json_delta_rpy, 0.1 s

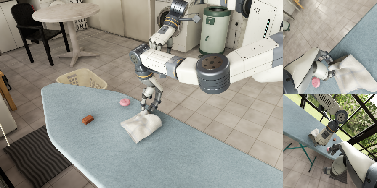R 400 -129 1040, 6 5 -100, 76 64 8, 51, tips 15 14 124, 24 80 126, 7 80 125, -10 40 66, -22 39 60. L 477 28 919, 36 25 -90, 74 51 44, 31, tips 15 -24 124, 23 -70 126, 6 -70 125, -10 -40 66, -21 -39 59. Camera 516 680 1440, -2 -82 -57, -100 6 -5

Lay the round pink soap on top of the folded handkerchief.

{"right": {"grip": 0.54}, "left": {"position": {"x": -4.1, "y": -2.6, "z": 8.8}, "rotation": {"roll": -1.6, "pitch": 0.3, "yaw": 2.9}, "grip": 0.41, "thumb": {"thumb_x": 0.0, "thumb_y": 1.3, "thumb_z": 0.0}, "index": {"index_x": 0.0, "index_y": -1.3, "index_z": 0.0}, "middle": {"middle_x": 0.0, "middle_y": -1.3, "middle_z": 0.0}}}
